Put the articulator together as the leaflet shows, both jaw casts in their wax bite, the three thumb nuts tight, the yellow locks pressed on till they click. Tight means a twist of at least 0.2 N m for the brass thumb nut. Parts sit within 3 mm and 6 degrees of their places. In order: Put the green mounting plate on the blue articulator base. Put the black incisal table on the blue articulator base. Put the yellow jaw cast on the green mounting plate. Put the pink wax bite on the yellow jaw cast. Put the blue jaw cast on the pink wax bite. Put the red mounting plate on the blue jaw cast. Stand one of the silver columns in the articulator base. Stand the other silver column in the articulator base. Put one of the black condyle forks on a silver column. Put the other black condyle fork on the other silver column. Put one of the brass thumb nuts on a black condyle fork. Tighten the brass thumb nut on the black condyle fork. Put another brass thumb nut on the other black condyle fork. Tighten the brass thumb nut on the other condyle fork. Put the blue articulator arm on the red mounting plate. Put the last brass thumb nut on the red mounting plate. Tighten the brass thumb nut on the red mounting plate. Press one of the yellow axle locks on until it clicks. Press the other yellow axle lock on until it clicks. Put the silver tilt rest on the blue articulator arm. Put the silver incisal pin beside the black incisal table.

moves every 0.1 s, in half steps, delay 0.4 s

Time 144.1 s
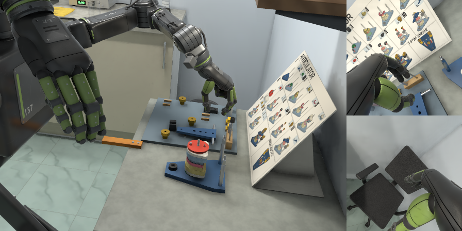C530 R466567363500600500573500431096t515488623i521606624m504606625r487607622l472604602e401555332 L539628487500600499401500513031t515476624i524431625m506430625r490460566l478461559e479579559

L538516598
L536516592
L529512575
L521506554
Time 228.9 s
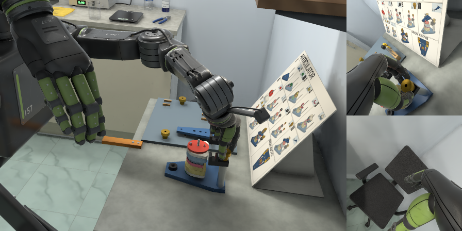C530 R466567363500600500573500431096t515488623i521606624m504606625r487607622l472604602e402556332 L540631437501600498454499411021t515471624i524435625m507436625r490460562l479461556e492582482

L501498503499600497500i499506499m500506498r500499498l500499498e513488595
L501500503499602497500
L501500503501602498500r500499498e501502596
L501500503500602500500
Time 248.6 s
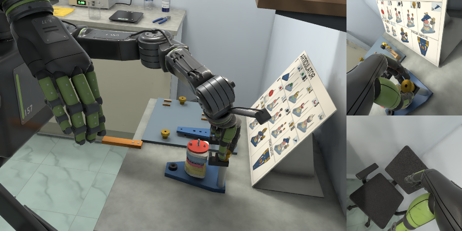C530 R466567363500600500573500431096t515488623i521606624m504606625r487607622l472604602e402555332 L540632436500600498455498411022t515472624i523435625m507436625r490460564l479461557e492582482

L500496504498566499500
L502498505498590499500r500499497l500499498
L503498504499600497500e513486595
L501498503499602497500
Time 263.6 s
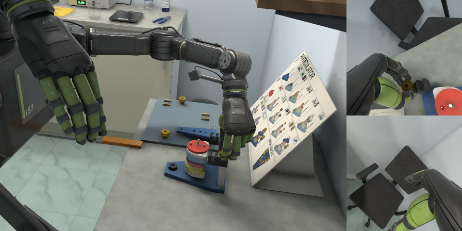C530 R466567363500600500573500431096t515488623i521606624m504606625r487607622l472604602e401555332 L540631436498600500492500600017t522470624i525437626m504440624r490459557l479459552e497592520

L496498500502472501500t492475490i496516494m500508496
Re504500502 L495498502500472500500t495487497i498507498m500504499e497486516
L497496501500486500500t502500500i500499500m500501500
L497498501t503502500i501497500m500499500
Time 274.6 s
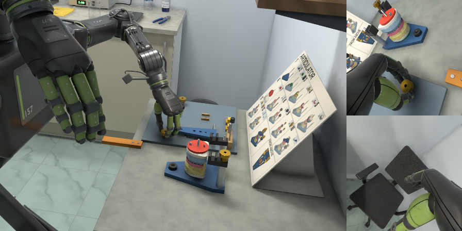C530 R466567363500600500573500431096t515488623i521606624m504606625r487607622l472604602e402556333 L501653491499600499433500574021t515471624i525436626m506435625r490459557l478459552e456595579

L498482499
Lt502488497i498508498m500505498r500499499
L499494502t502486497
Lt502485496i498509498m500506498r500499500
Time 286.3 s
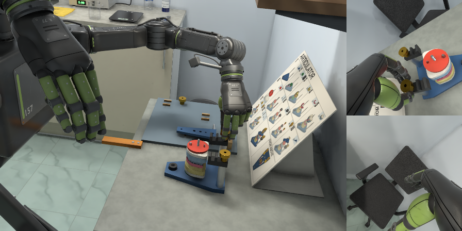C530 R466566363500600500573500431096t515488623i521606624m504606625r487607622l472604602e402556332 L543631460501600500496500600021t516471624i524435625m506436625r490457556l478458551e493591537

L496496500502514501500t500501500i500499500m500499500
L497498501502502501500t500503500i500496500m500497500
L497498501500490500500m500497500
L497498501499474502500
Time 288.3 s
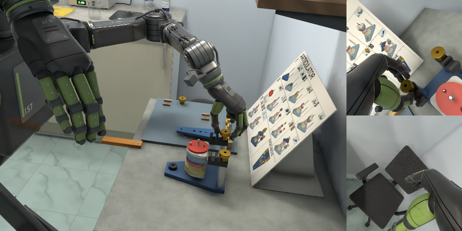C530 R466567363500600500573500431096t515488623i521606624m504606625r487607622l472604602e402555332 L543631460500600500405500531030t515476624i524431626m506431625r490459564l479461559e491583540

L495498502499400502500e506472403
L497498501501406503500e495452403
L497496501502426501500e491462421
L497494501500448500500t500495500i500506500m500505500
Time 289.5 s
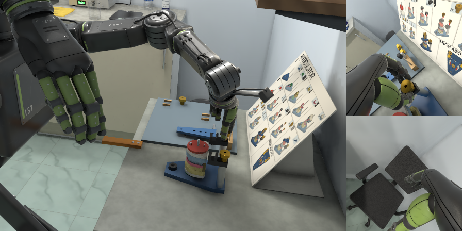C530 R466567363500600500573500431096t515488623i521606624m504606625r487607622l472604602e402556332 L543631460501600500470500405023t515473625i524435626m507434626r490460566l479461560e495574500

L497498505500538500500r500500497l500500498
L500498504500566500500t501489497i499507498m500505498r500500497l500500498
L500498504500588500500t501491498i499505499m500503499l500500498e495480577
L500498504500598500500r500499498l500499498
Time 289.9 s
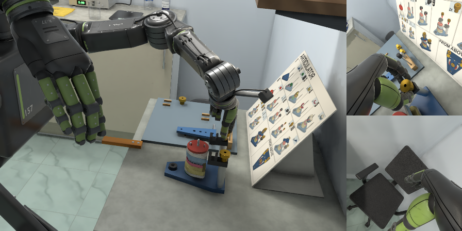C530 R466567363500600500573500431096t515488623i521606624m504606625r487607622l472604602e402556332 L543631460501600500468500405021t515471624i524435625m506435625r490460562l479461556e495574500

L500500504500600500500t501489498r500499498
L501500503500600500500t500488497i499506499m500504499l500499499e484500590
L501500503500600500500t500486496i499507498m500505498r499499499l500499499
L501500503500600500500t500485496
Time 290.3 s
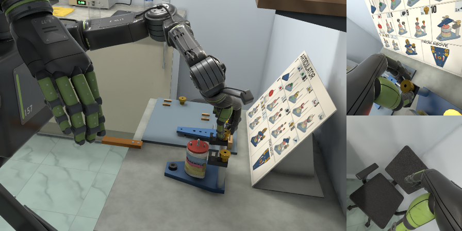C530 R466567363500600500573500431096t515488623i521606624m504606625r487607622l472604602e402556332 L543631460500600500429500430021t515472624i524436625m506435625r490460559l479460553e495571512

L501500503500598500500r500498499l500499499e481524568
L501500503498590499500t500486496
L501500503497580501500
L501500503499576502500
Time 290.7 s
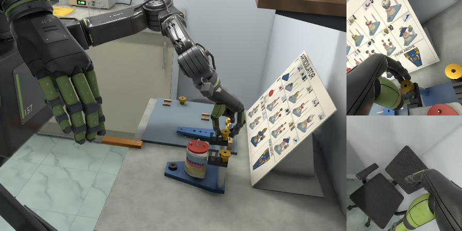C530 R466567363500600500573500431096t515488623i521606624m504606625r487607622l472604602e402556332 L543631460500600500400500499021t516472624i524436626m506436625r490459557l478459552e492571532

L499500502500578500500
L500498500500578500500e510550494
L500498500499582502500e520568472
L499498502499588502500e525568452
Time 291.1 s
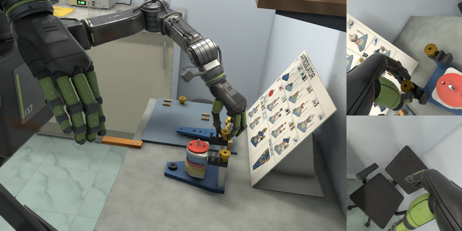C530 R466567363500600500573500431096t515488623i521606624m504606625r487607622l472604602e402556332 L543631460501600500422500563021t516472624i524436625m507436625r490457556l478458551e489577543

L497500501499594502500
L498498499499598502500
L496498498499584502500
L496498500499562502500t498488497
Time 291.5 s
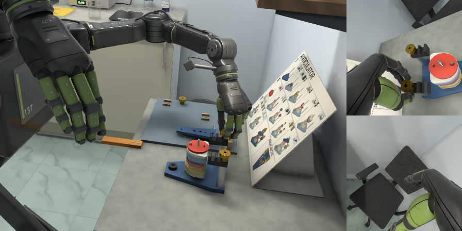C530 R466567363500600500573500431096t515488623i521606624m504606625r487607622l472604602e402556332 L543631460501600501472499596021t516471624i524436625m507436625r490457556l478458551e491588541

L496498500500540500500t499495498i499503499m500502499
L496498500502520501500t500501500i500499500m500499500
Lt500502500i500497500m500497500
L497498501500496500500t500502500i500496500m500496500
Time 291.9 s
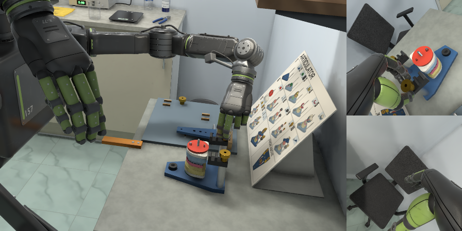C530 R466567363500600500573500431096t515488623i521606624m504606625r487607622l472604602e402556332 L543631460501600500539500592021t517471624i524435625m507435625r490457556l478458551e496593524

L497498501500480500500
L498498504500464500500t500501500m500499500e496498547
L498498504500440500500
L498498504500416500500i500499500r500500501l500500501
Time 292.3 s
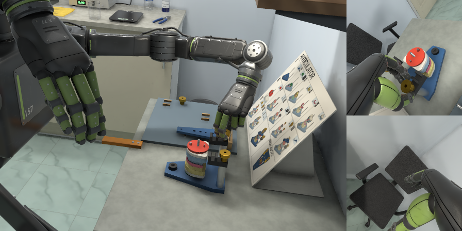C530 R466567363500600500573500431096t515488623i521606624m504606625r487607622l472604602e402556332 L543631460501600500556500583025t516474624i524434625m507434625r490457556l478458551e497592517

L498500504499408502500r500502504l500502504
L498498504497408501500t499500500m500499500r500501503l500501503
L497498501498410499500r500502506l501502505e477474553
L498498499498414499500i500501500l500500503
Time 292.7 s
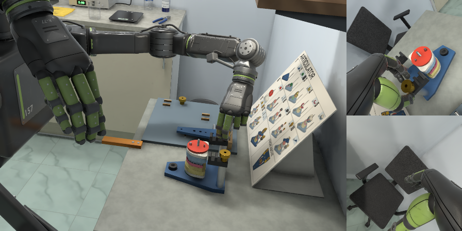C530 R466567363500600500573500431096t515488623i521606624m504606625r487607622l472604602e402556332 L543631460501600501530499595029t516475624i524431625m507431625r490457556l478458551e496592527

L498498499498418499500r500500504l500500503
L497498501500416500500r500500502l500500502e502496496
L499498502500414500500r500500502
L499498502498408499500r500500502l501501502
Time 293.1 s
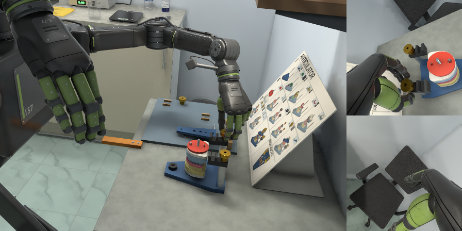C530 R466567363500600500573500431096t515488623i521606624m504606625r487607622l472604602e402556332 L543631460500600501462500593030t516475624i524430625m507431625r490459560l478460555e490590542

L499498502498404499500
L498498499500402500500
L498498499500400500500e523478418
L497498501500400500500
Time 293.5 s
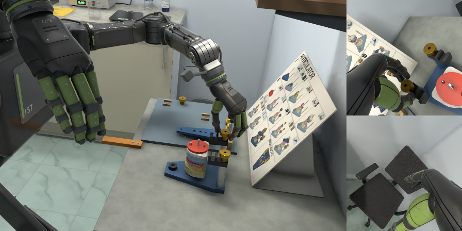C530 R466567363500600500573500431096t515488623i521606624m504606625r487607622l472604602e402556332 L543631460500600500415500552030t515475624i524431625m507430625r490460565l478460558e490587543

L496496503501400503500e516486406
L496498503501402503500e508470404
L497498501501404503500e499452400
L496496500500418500500e493460417
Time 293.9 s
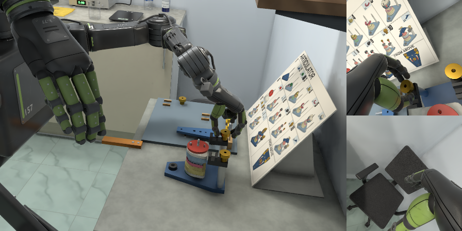C530 R466567363500600500573500431096t515488623i521606624m504606625r487607622l472604602e402556332 L543632460501600499402501481030t515476624i524431625m507430625r490459566l479461560e495584529

L496494500500440500500t500497500i500504500m500503500e492480441
L496496503500464500500t500495500i500505500m500504500
L498498504500482500500i500505500m500504500e496494480
L498500504t500496500i500501500m500504500
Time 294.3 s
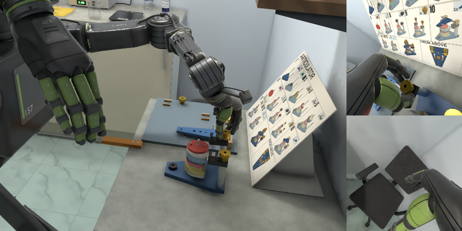C530 R466567363500600500573500431096t515488623i521606624m504606625r487607622l472604602e402556332 L543632460500600499441499419030t515476624i524431625m507430625r490459566l479461560e496577509

Lt500497499i499502499m500501500
Lt501491498i499505499m500502499r500500498l500500498
Lt501488496i499507498m499504498r500500497
Lt501488497l501500497
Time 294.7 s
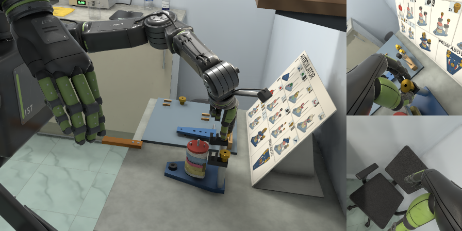C530 R466567363500600500573500431096t515488623i521606624m504606625r487607622l472604602e402556332 L543631460501600499469500405024t515473624i524435626m507434625r490459566l479461560e495574501

L498498504500512500500t501487497i499507498m500505498r500500497
L498498504500530500500r500500497l501499497
L500498504500558500500i499508498
L500500504500584500500r499500497l500500498e495478571
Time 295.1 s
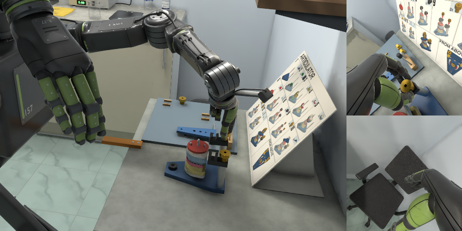C530 R466567363500600500573500431096t515488623i521606624m504606625r487607622l472604602e402556332 L543631460501600500469500405021t515471624i524435625m506435625r490459564l479461558e495574501

L500500504500596500500t502486496m500505498l500500498
L500500504500600500500r500499497l500500498
L502500505500600500500l500499498e486500591
L503500504500600500500
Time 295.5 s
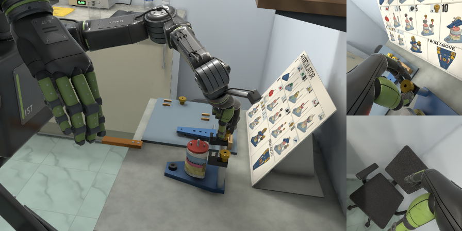C530 R466567362500600500573500431096t515488623i521606624m504606625r487607622l472604602e402556332 L543631460500600500440500420021t515471624i524436625m506435624r491460561l479460555e495572507

L501500503500600500500t500485496m499504499r499499498l500499499
L501500503500600500500e479518572
L501500503498594499500
L500500504498584499500
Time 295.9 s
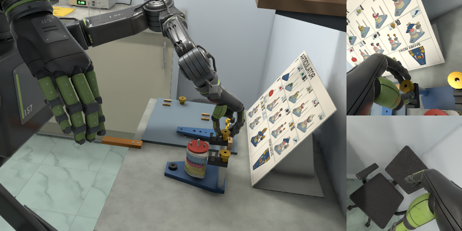C530 R466567363500600500573500431096t515488623i521606624m504606625r487607622l472604602e402556332 L543631460500600500401500484021t516472624i524436625m507436624r490459558l479460552e493570526

L501500503498578499500
L501500503498576499500
L501500503498574499500
L500500500500578500500e515560483
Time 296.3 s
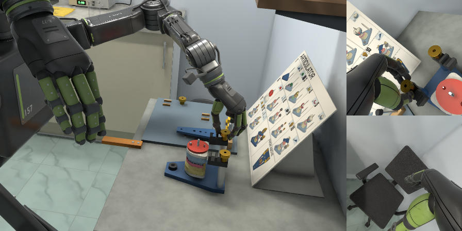C530 R466567363500600500573500431096t515488623i521606624m504606625r487607622l472604602e402556332 L542631460500600500416500554021t516471624i524436625m506436625r490458556l478459551e489574541

L500498500500586500500e526578459
L499500502499592502500
L499500502499596502500
L498498499500592500500
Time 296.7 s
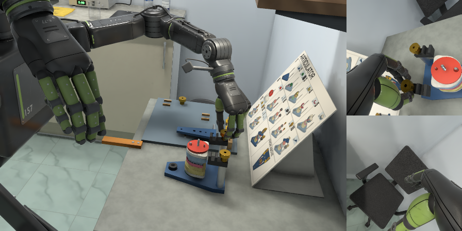C530 R466567363500600500573500431096t515488623i521606624m504606625r487607622l472604602e402556332 L543631460501600500458500591021t516471624i525436626m506436625r490458556l478459551e489581544

L498498499500572500500
L497498501499548502500t499492498i499505499m500503499r500499500
L496498500499526502500t500499500i500501500m500501500r500499500
L496498500500512500500t500502500i500498500m500498500r500501500
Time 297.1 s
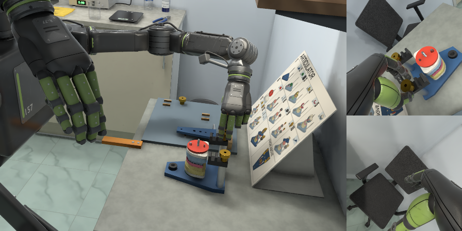C530 R466567363500600500573500431096t515488623i521606624m504606625r487607622l472604602e402556332 L543631460501600500526500596021t516471624i525435626m506435625r490458556l478459551e495592531

L497498501502500501500t500503500i500496500m500496500r500501500
L497498501502488501500m500496500
L497500501500470500500m500498500
L498500504500450500500e491504562
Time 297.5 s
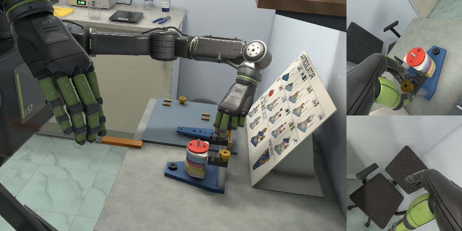C530 R466567363500600500573500431096t515488623i521606624m504606625r487607622l472604602e402556332 L543631460501600499555500584023t516472625i525435626m506435625r490458556l478459551e497592518

L500498504500426500500
L498496504498410499500t500501500i500499500r500500501l500500501
L496498503497408501500r500501504e475490577
L499498502497410501500i499500500l501502505
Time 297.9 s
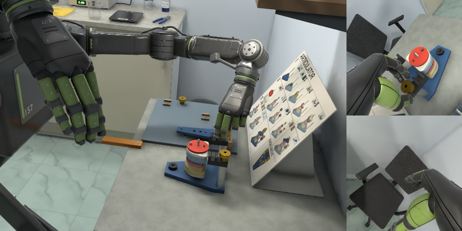C530 R466567363500600500573500431096t515488623i521606624m504606625r487607622l472604602e402556332 L543632460501600500541499591029t516475625i525431626m506431625r490459556l478459551e497593521

L499498502498412499500t499500500r500501506l500501503
L497498501500416500500
L498498499500418500500r500500504l500500502
L500498500498418499500r500500502
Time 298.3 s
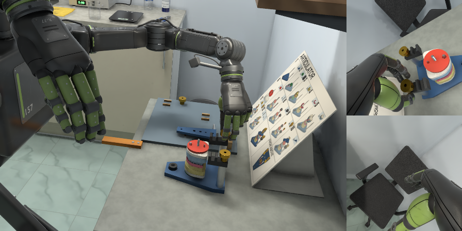C530 R466566363500600500573500431096t515488623i521606624m504606625r487607622l472604602e402556332 L543632460500600501477500597030t516476625i525430626m506431625r490459559l478459552e492592539

L499498502498414499500r500500502
L497498501500408500500l500500502
L497498501500404500500t501500500
L498498499500400500500e523484423
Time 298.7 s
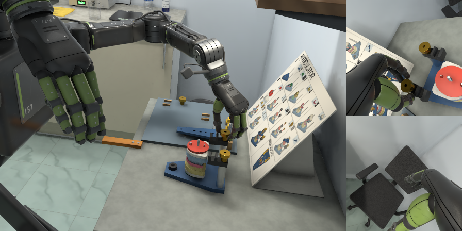C530 R466567363500600500573500431096t515488623i521606624m504606625r487607622l472604602e402555332 L543632460500600500424500565030t515476624i524431626m506431625r490460564l478460556e490586544

L498498499500400500500l501500501
L497498501500400500500t501500500
L497498501499400502500t502500500e513488407
L496500500501402503500e502460402
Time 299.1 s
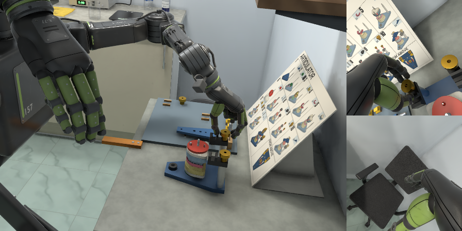C530 R466567363500600500573500431096t515488623i521606624m504606625r487607622l472604602e402555332 L543632460500600499400500500030t514476624i524431626m506431625r490460566l478460558e493583536

L496498500501410503500l500501500e493452406
L496494503500430500500t499500500
L496494503500452500500t499495500i500507500m501504501e496498456
L496498503499474502500
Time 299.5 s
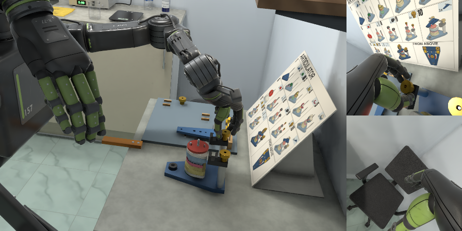C530 R466567363500600500573500431096t515488623i521606624m504606625r487607622l472604602e402556332 L543632460501600499427499431030t515476624i524431626m506431625r490460566l479460559e497581517

L498498504500488500500t500495500m500505500e497492483
Lt501497499i500503499m500502499
Lt501492498i499505498m500503498r500499499l500499499
Lt502486496i499507497m500505497r500500497l501500497
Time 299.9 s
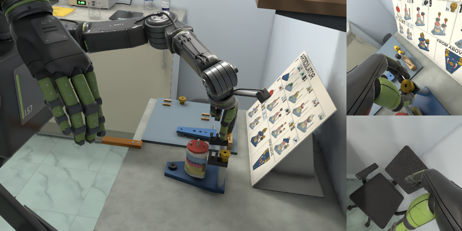C530 R466567363500600500573500431096t515488623i521606624m504606625r487607622l472604602e402556332 L543631460501600499467500406025t515474625i524434626m506433626r490460566l479461559e496575502

Lt502485496i499508498m500506498l501499497
L499498502500506500500t501490498i499506499m500503499r500500497
L499498502500522500500r500500497l501500498
L501498503500544500500r500500497l500500498
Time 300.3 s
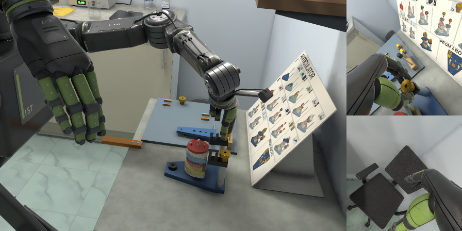C530 R466567363500600500573500431096t515488623i521606624m504606625r487607622l472604602e402556332 L543632460501600500470500405022t515473624i524436626m507436625r490460565l478461558e495574501

L501498503500572500500i499507498r500500497l500500498
L500500504500592500500e495482582
L500500504500598500500t502489497m500504499r500499497l500499498
L501500503500598500500e487494589
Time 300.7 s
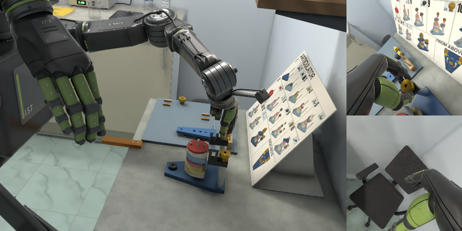C530 R466567363500600500573500431096t515488623i521606624m504606625r487607622l472604602e402556332 L543632460500600500458500409022t515472624i524436626m507435625r490460561l479460555e495574502

L501500503500600500500t502487497l500499498
L501500503500600500500t501486496i499507498m500504498r500499499
L501500503500600500500l500499499e480522579
L501500503498596499500r499499499
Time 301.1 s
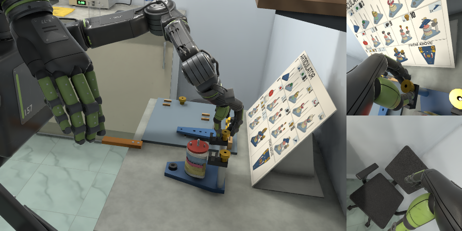C530 R466567363500600500573500431096t515488623i521606624m504606625r487607622l472604602e402556332 L543631460500600500410500457021t515472624i524436626m507436625r490460558l479460553e494570518

L501500503498588499500i498508497r499499499e485520546
L499500502498580499500r500499499
L499500502500576500500
L499500502499576502500
